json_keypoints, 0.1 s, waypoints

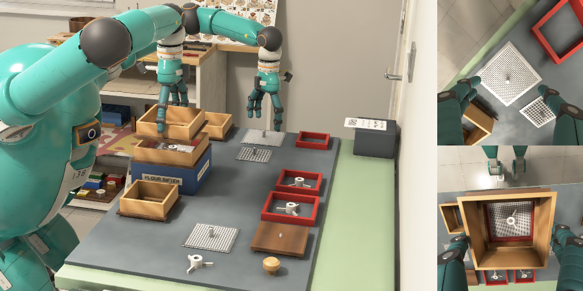R 372 6 177, 0 0 -100, 1 100 0, 126, tips 0 -75 145, 12 68 146, -12 68 146. L 545 344 70, 0 0 -100, 70 -72 0, 100, tips 0 57 147, 12 -56 147, -12 -65 146. Base. Camera 832 -1354 688, -23 90 -38, 97 25 1
{"right": {"points": [371.3, 5.1, 296.5, 370.9, -67.4, 176.3, 372.5, 78.4, 176.8], "thumb": [0.0, -74.8, 145.0], "index": [11.5, 68.1, 146.0], "middle": [-11.5, 68.0, 145.9]}, "left": {"points": [545.2, 343.5, 190.1, 586.8, 300.5, 69.9, 502.8, 386.6, 70.2], "thumb": [0.0, 56.8, 147.4], "index": [11.5, -56.4, 147.4], "middle": [-11.5, -64.7, 146.3]}, "base": [0.0, 0.0, 0.000]}

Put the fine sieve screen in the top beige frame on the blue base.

{"right": {"points": [371.5, 5.2, 296.8, 371.5, -60.9, 177.0, 371.8, 70.9, 176.7], "thumb": [0.0, -47.1, 151.7], "index": [11.5, 46.9, 149.2], "middle": [-11.5, 44.7, 148.9]}, "left": {"points": [545.2, 344.4, 189.9, 587.4, 301.7, 69.7, 503.1, 387.9, 70.0], "thumb": [0.0, 56.9, 147.3], "index": [11.5, -56.5, 147.3], "middle": [-11.5, -65.1, 146.7]}, "base": [-0.1, 0.0, 0.001]}
